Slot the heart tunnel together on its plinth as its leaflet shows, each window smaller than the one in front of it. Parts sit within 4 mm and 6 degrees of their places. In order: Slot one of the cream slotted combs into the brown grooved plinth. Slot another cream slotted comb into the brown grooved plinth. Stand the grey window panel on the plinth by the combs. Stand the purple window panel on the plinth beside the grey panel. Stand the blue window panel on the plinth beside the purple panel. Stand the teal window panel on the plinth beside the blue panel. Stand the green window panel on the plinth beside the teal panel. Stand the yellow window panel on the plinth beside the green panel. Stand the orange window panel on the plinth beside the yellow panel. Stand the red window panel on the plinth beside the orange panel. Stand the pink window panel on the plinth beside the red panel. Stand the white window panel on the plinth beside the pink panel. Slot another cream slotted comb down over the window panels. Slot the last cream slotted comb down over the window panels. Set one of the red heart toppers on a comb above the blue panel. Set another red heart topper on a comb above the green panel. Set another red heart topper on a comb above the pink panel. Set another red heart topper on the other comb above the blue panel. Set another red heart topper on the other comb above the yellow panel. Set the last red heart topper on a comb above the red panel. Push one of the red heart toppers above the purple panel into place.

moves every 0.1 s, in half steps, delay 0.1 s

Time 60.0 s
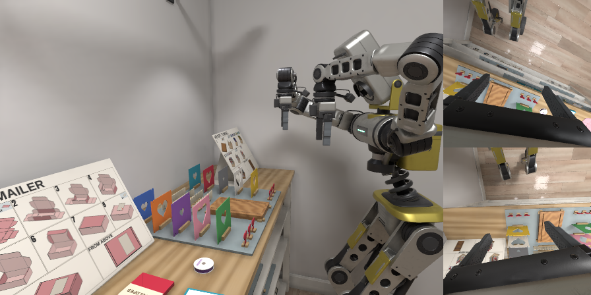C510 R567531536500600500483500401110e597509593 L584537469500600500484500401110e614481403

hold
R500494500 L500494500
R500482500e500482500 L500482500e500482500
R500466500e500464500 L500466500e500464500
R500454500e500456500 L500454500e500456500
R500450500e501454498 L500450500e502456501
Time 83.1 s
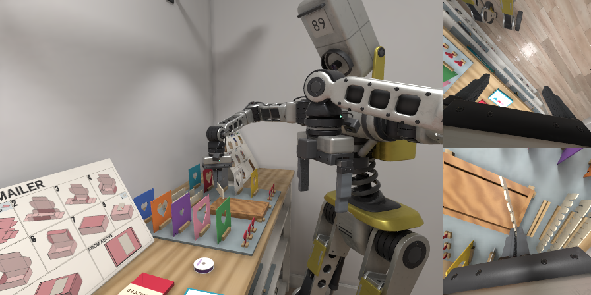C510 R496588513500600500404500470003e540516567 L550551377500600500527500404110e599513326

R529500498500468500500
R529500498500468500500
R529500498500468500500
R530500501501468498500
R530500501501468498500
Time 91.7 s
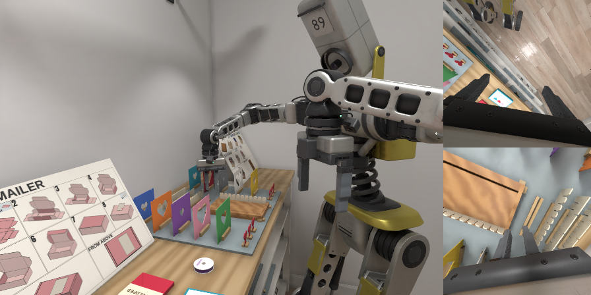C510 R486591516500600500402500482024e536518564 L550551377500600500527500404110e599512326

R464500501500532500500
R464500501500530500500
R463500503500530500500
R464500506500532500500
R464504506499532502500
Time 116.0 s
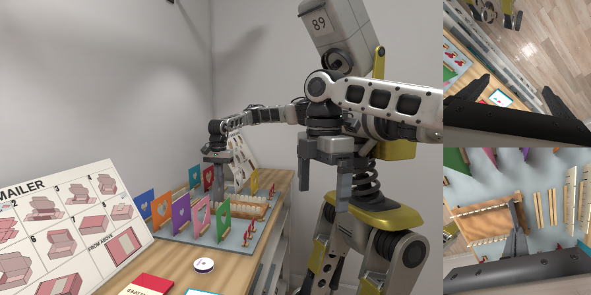C510 R496581507500600500406500535001e538519566 L550551377500600500527500404110e599512326

hold
hold
R498500499500500500514
R498500499500500500509
hold
hold
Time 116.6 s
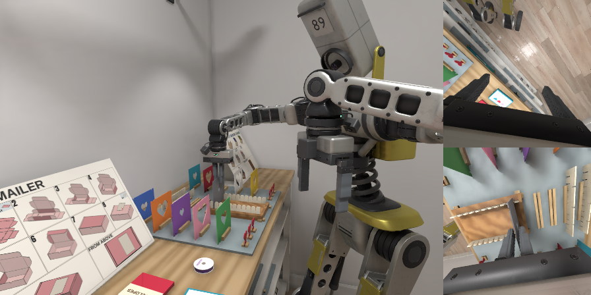C510 R496581507500600500406500535010e538519566 L550551377500600500527500404110e599512326

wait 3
R500498500
R499492502
R501482503
R502472501
R501468498
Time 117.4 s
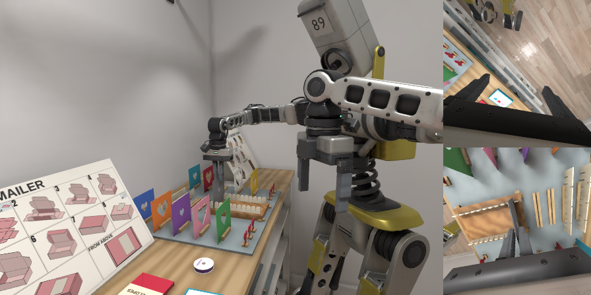C510 R496578508500600500406500535010e538518566 L550551377500600500527500404110e599512326

R501468498
R500480500
R500492500
hold
R500500500
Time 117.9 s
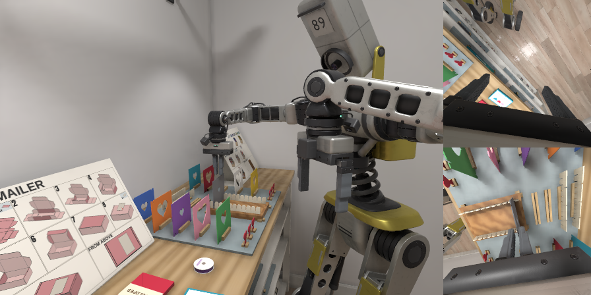C510 R496573507500600500406500535010e538517566 L550551377500600500527500404110e599512326

R500500500500500500514
R496500494
R490500484
R478496470
R472494461
R464494448
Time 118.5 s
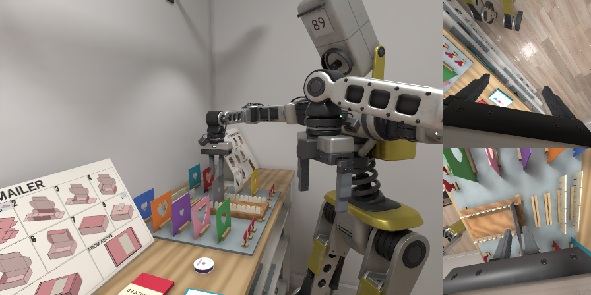C510 R493572503500600500406500535024e533518561 L550551377500600500527500404110e599512326

R455494440
R452498436
R453502434
R453502434
R453502434
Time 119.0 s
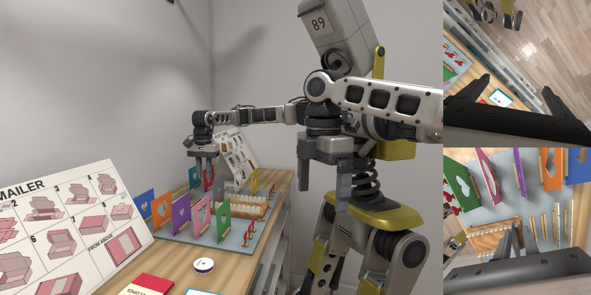C510 R481572485500600500406500535024e519520544 L550551377500600500527500404110e599512326

R453502434
R449502435
R451512438
R458528443
R473542463
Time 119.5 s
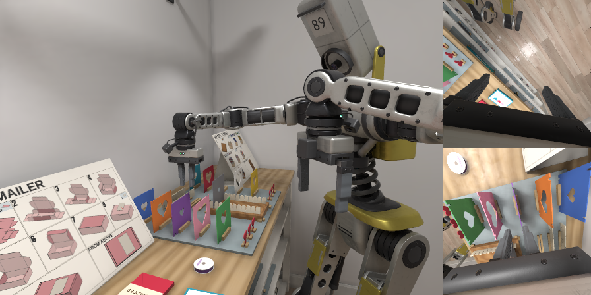C510 R468574468500600500406500535024e511521523 L550551377500600500527500404110e599512326

R490550484
R499546497
R502536501
R499522502
R499514502
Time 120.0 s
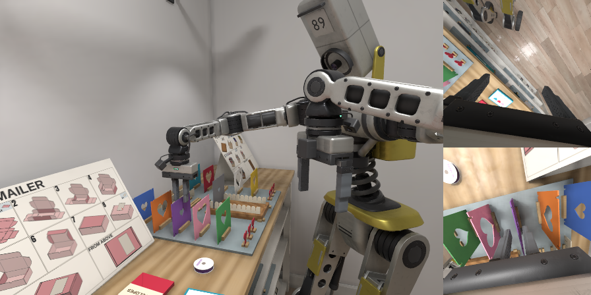C510 R466585464500600500406500535024e511526520 L550551377500600500527500404110e599512326

R500508500
hold
hold
R500498500500500500476
hold
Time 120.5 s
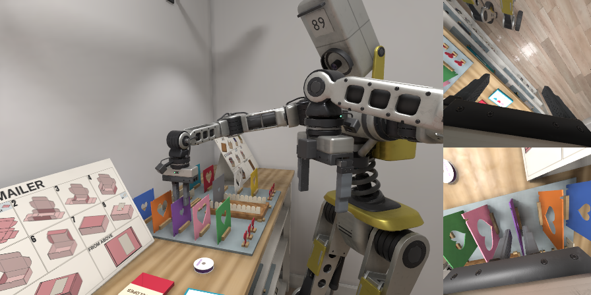C510 R466586464500600500406500535024e511526520 L550551377500600500527500404110e599512326

hold
hold
R499500502
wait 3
R500496500
R500488500
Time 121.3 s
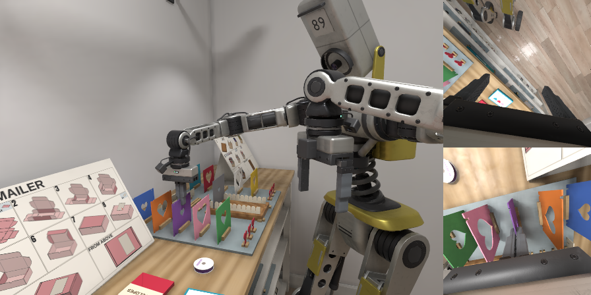C510 R466586464500600500406500535001e511526520 L550551377500600500527500404110e599512326

R500476500
R501468498
R503454499
R503440499
R498428499e496460500
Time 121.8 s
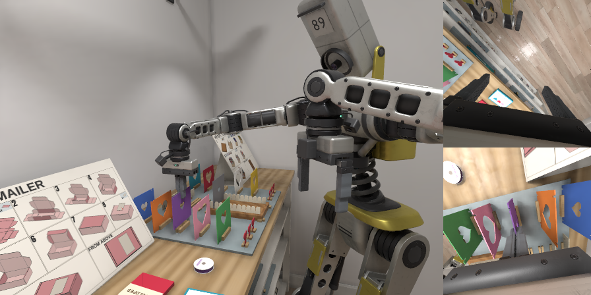C510 R466577464500600500406500535001e510521521 L550551377500600500527500404110e599512326

R498420499
R500416500
R503416503
R514428517
R526440534
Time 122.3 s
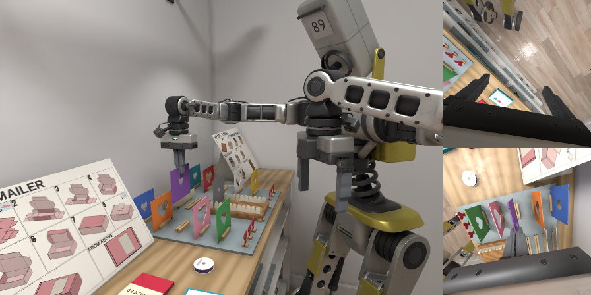C510 R466555465499600500406500535001e510511522 L550551377500600500527500404110e598513326

R541464550
R551486561
R553498566
R553502566
R555504563
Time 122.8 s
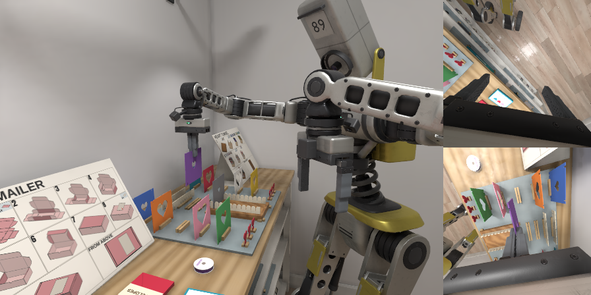C510 R479548480499600500406499535001e517510542 L550551377500600500527500404110e598513326

R556502561
R555502563
R553502562
R547502555
R540500547
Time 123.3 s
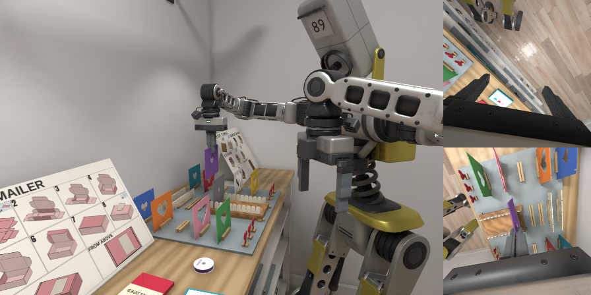C510 R494548497499600500406499535001e530512559 L550551377500600500527500404110e598513326

R532500537
R525500527e529494524
R516500518
R508502510
R505508504
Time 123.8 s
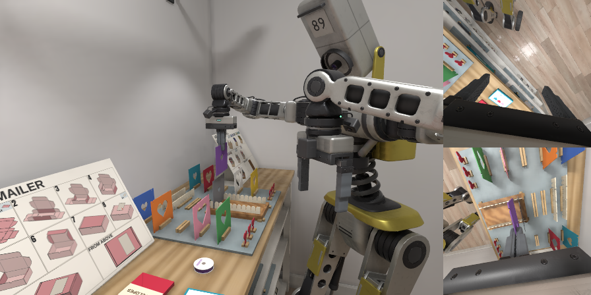C510 R500548506499600500406500535001e537511565 L550551377500600500527500404110e599512326

R500516500
R498530499
R498544499
R498560499
R499572502
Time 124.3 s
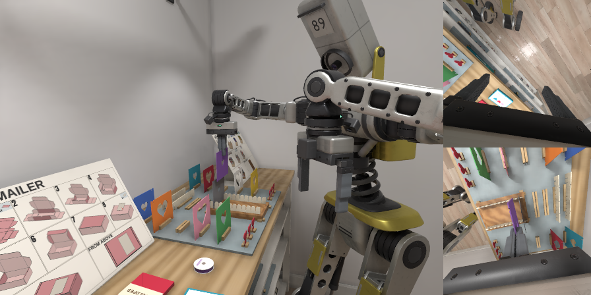C510 R500557506500600500406500535001e538514566 L550551377500600500527500404110e599512326

R500566500
R501550498
R501536498
R500526500
R500516500
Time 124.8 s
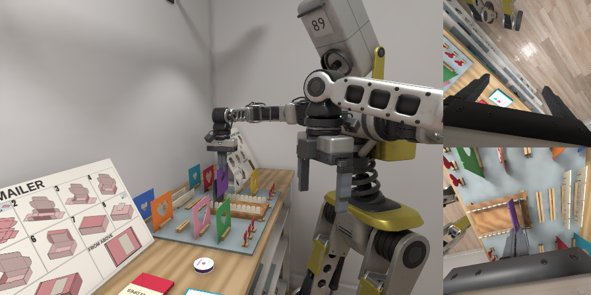C510 R501571506500600500406500535001e539517567 L550551377500600500527500404110e599512326

R500508500
hold
hold
R500500500
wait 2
R500504500
R500508500
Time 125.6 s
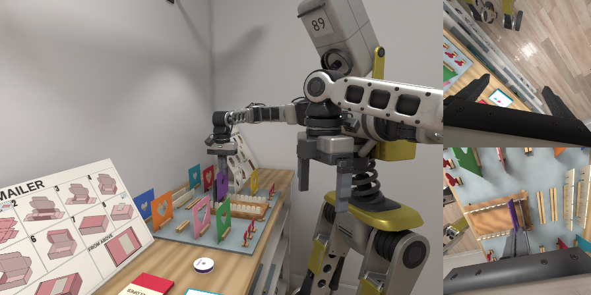C510 R501573506500600500406500535001e539518567 L550551377500600500527500404110e599512326

R502510501
R502510501
R500510500
R498508499
R500508500
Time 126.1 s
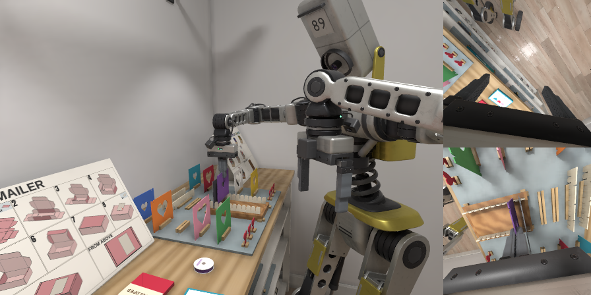C510 R501576506500600500406500535001e539518567 L550551377500600500527500404110e599512326

R500510500
R500510500
R501510498
R500510500
R499510502
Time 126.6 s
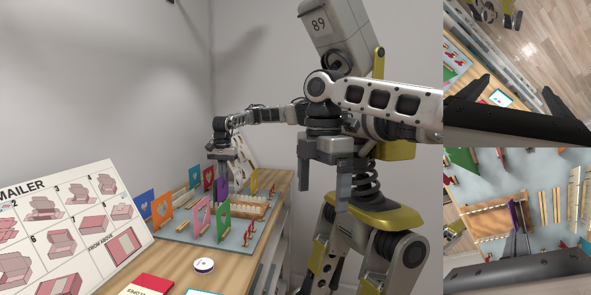C510 R501579506500600500406500535001e539519566 L550551377500600500527500404110e599512326

R499510502
R500510500
R500508500
R500506500
R500504500
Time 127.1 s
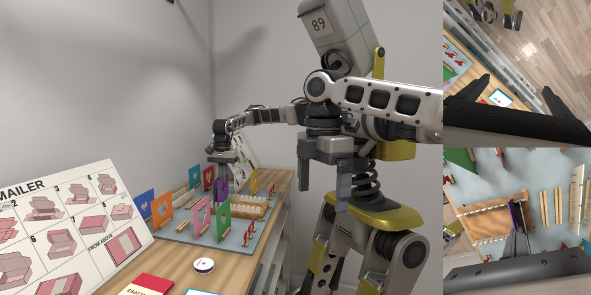C510 R501581506500600500406500535001e539520566 L550551377500600500527500404110e599512326

R500504500
hold
hold
R500500500
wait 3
R500500500500500500514
R500500500500500500509
hold
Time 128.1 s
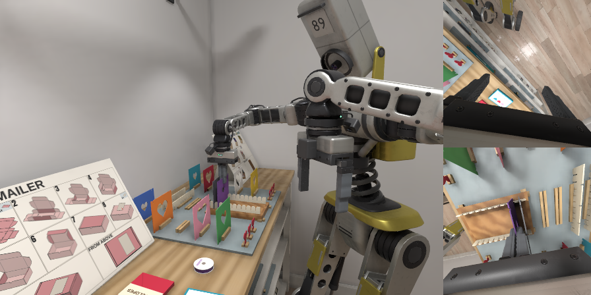C510 R501581506500600500406500535012e539520566 L550551377500600500527500404110e599512326

hold
hold
hold
R500498500
R498490499
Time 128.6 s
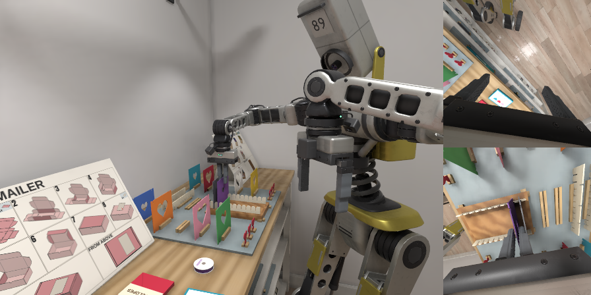C510 R501581506500600500406500535010e539520566 L550551377500600500527500404110e599512326

R498478499
R500466500
R500458500
R500456500
R502464501
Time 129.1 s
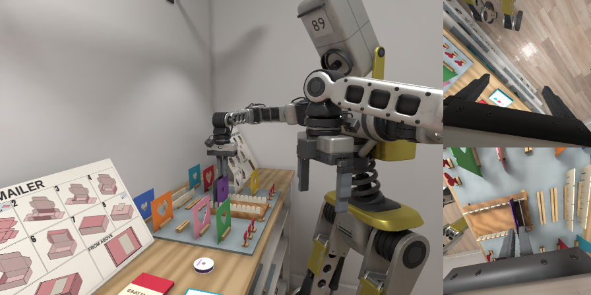C510 R500572506500600500406500535010e539518567 L550551377500600500527500404110e599512326

R502482501
R499496502
hold
hold
B500500503
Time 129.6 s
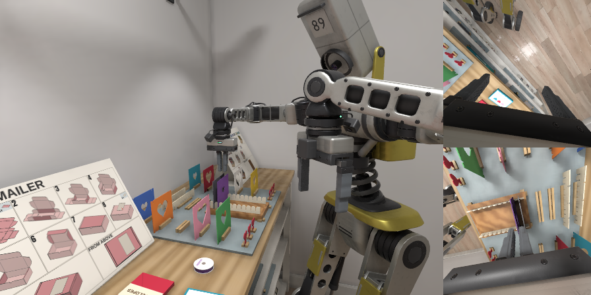C510 R501569506500600500406500535010e539517567 L550551377500600500527500404110e599512326

B500500514
R501500498 B500500531
L501500498 B500500547
R500500496 B500500557
R499500497 L503500499 B500500561
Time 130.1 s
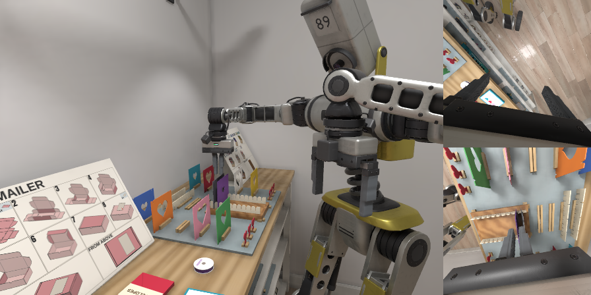C510 R496569493500600500403500525010e530517560 L559551371500600500538500407110e610512326

B500500559
L500500500 B500500550
B500500536
R499500502 B500500519
L497500501
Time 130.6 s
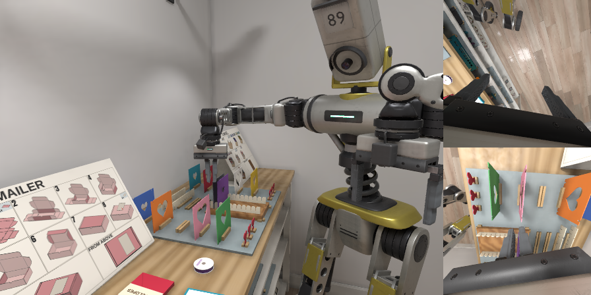C510 R491569471500600500400500506010e510517541 L576551362499600500554500416110e638512329

R501500503
hold
R500500500
hold
hold
R498500499500500500514
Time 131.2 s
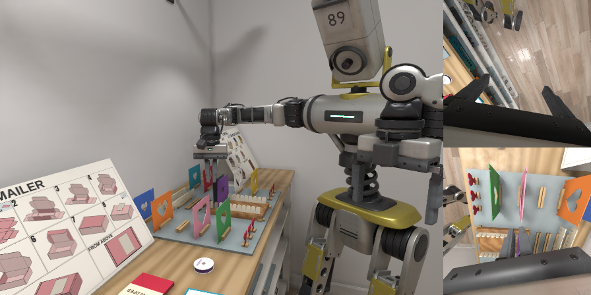C510 R491569472500600500400500506010e510517541 L576551362500600500554500416110e637513329

R493498501500504500500
R485496504500510500500
R473496505500516500500
R464496506500520500500
R449494510500526500500
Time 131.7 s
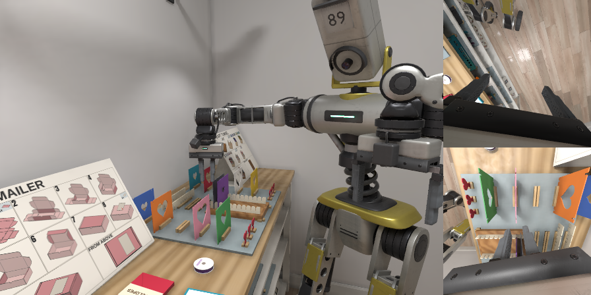C510 R485569472500600500402500517024e509517540 L576551362500600500554500416110e637513329

R434492514500530500500
R424494518500524500500
R417498522500514500500
R415500522
R414502520501502503500
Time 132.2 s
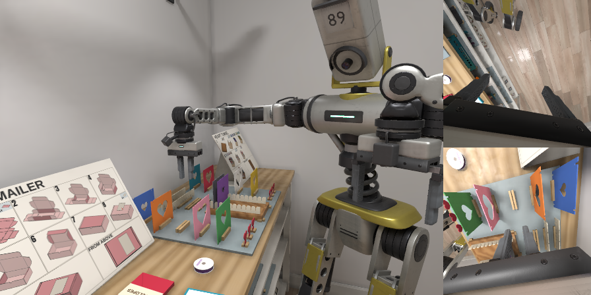C510 R464567477501600500406501535024e506518536 L576551362500600500554500416110e637513329

R412504519
R410504518
R411504516
R416508516
R430528514
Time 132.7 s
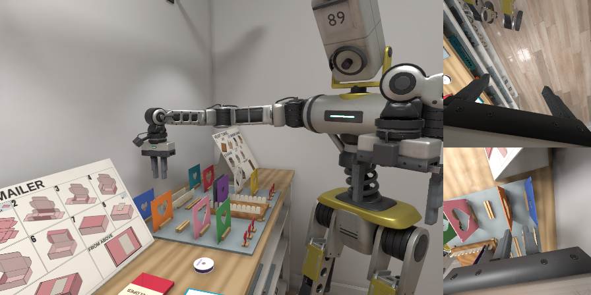C510 R440569482500600500407501536024e500518522 L576551362500600500554500416110e637513329

R446552513
R470560508
R489556504
R500546500
R501534498
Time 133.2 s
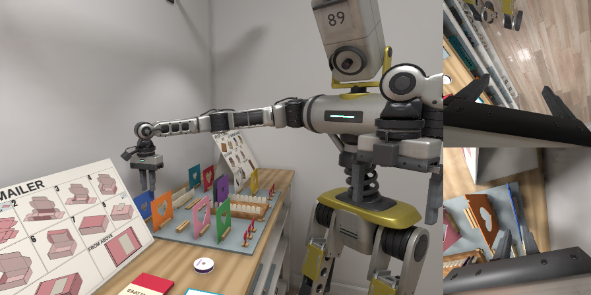C510 R433582484500600500406500535024e498522515 L576551362500600500554500416110e637513329

R501522498
R500514500
R500506500
hold
hold
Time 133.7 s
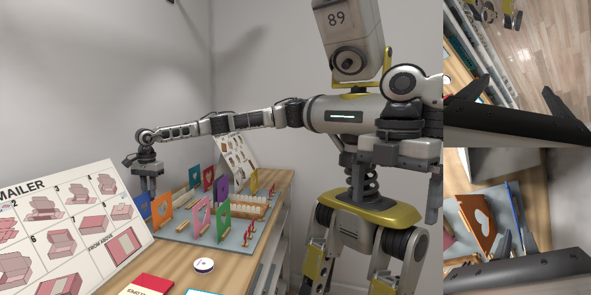C510 R433586484500600500406499535024e498524514 L576551362500600500554500416110e637513329

R500500500
R500500500500500500476
hold
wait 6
R500496500
R500488500
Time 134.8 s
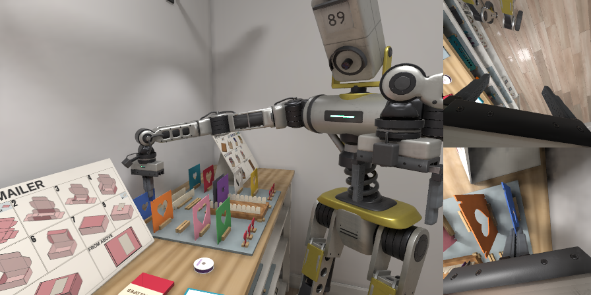C510 R433586484499600500406499535001e498524515 L576551362500600500554500416110e637513329

R502476501
R502466501
R502452501
R500436500
R500422500
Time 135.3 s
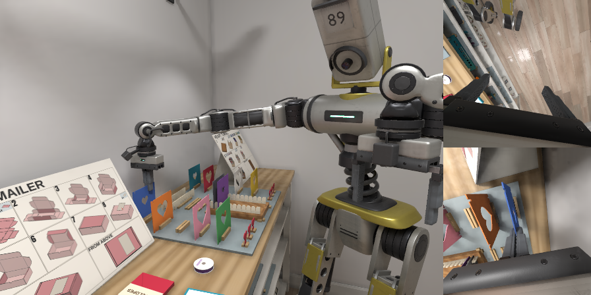C510 R433576484499600500406499535001e498520516 L576551362500600500554500416110e637513329

R501414498
R503412499
R511414501
R529430509
R549450518
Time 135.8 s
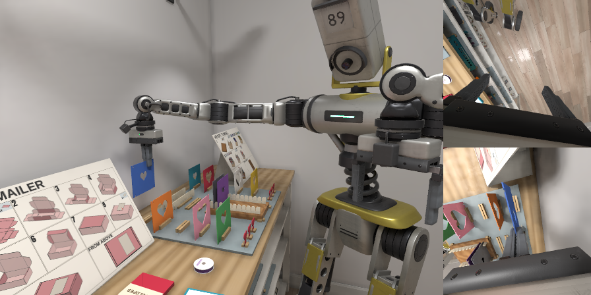C510 R435553484499600500406499535001e498511519 L576551362500600500554500416110e637513329

R567472526
R580492528499500497500e539500582
R585502530
R585504530
R583504529
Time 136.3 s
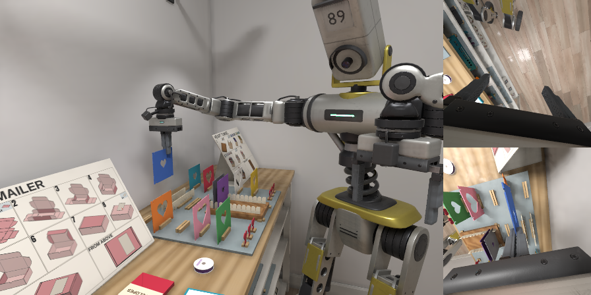C510 R453548491499600500406499535001e506511536 L576551362500600500554500416110e637512329

R583504529
R583502529
R583502529
R584500528
R584500528
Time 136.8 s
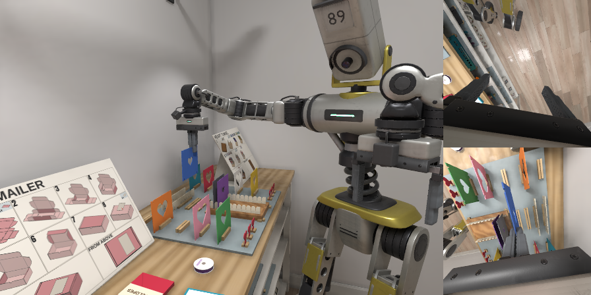C510 R475548499499600500406499535001e521512552 L576551362500600500554500416110e637512329

R587502531e564506543
R587502531
R575502528
R560502523
R547502517e543508517
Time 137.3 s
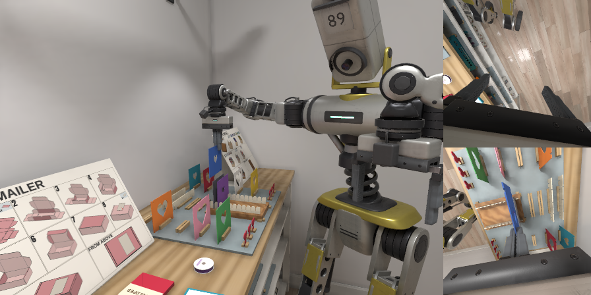C510 R500548508499600500406500535001e542512565 L576551362500600500554500416110e637513329

R534500511
R523500508
R513500506
R508506502
R504514500
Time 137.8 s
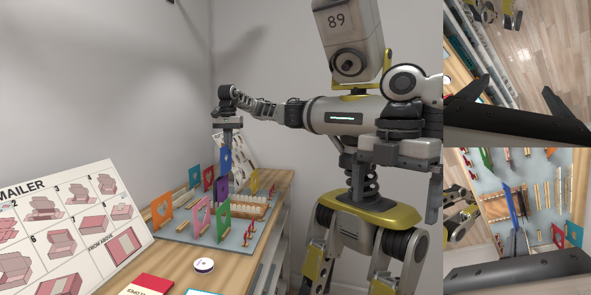C510 R507549511500600500406500535001e547513567 L576551362500600500554500416110e637513329

R502530501
R499544502
R499560502
R500570500
R499562497e504500502
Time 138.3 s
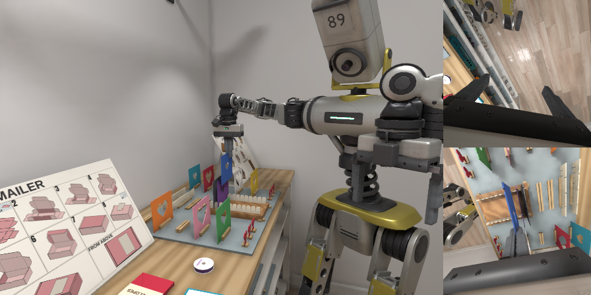C510 R507561511501600500406500535001e550512568 L576551362500600500554500416110e637513329

R499550497
R500536500
R501526503
R499516502
R500508500
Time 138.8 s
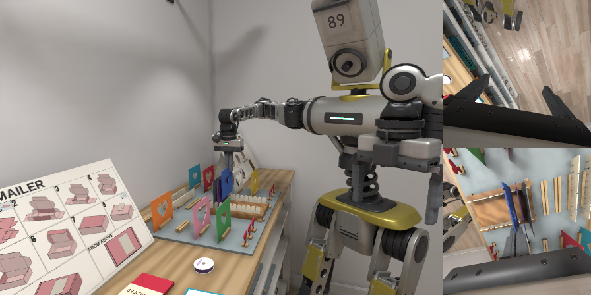C510 R507572511500600500406500535001e550512568 L576551362500600500554500416110e637513329

R500504500
hold
hold
hold
R501504498
R502508496501500503500
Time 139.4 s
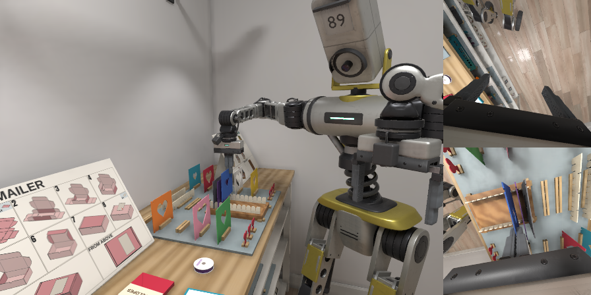C510 R507573511500600500406500535001e550512568 L576551362500600500554500416110e637513329

R501510498
R500510500
R500510500
R500510500
R500510500
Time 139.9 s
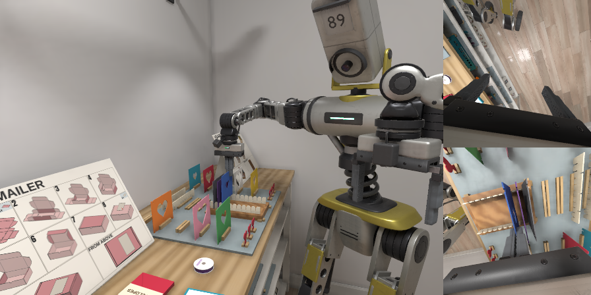C510 R507576511499600500406499535001e550511568 L576551362500600500554500416110e637513329

R500508500
R498508499
R498510499
R500510500
R500510500
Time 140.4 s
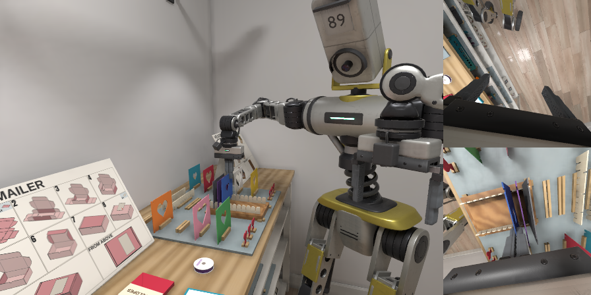C510 R507578510499600500406499535001e549511568 L576551362500600500554500416110e637513329

R500510500
R500508500
R500510500
R500508500
R500504500
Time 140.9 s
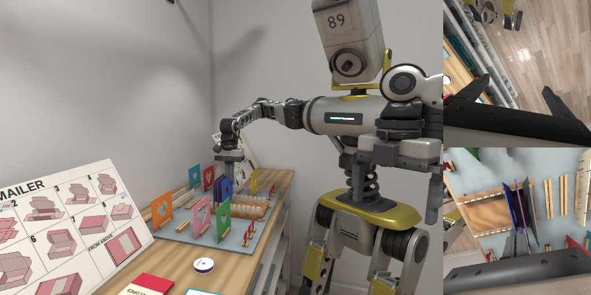C510 R507581511499600500406499535001e549511568 L576551362500600500554500416110e637513329

R500504500
hold
hold
R500500500
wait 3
R500500500500500500514
R500500500500500500508
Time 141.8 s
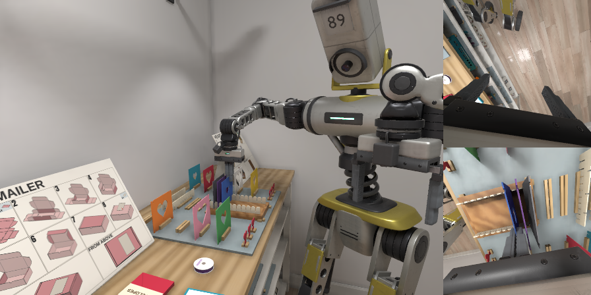C510 R507581511499600500406499535003e549511568 L576551362500600500554500416110e637513329

hold
hold
hold
hold
R500498500
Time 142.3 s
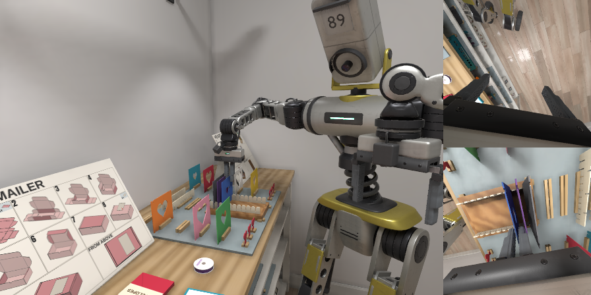C510 R507581511499600500406499535009e549511568 L576551362500600500554500416110e637513329

R500494500
R500486500
R500474500
R500468500
R500468500
